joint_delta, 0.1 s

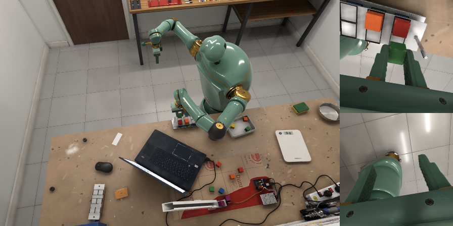R joints 137 88 -96 128 -126 136 8, 398 -392 912, 0 0 -100, -29 -96 0, 68. L joints 123 32 -94 118 136 -107 12, 463 101 865, 0 1 -100, 96 -30 -1, 24. Torso joints 141. Base. Camera 846 708 2036, -24 -47 -85, -89 45 0

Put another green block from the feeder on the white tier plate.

R500501500500500500500500 L465502493507453518497476 B500500500
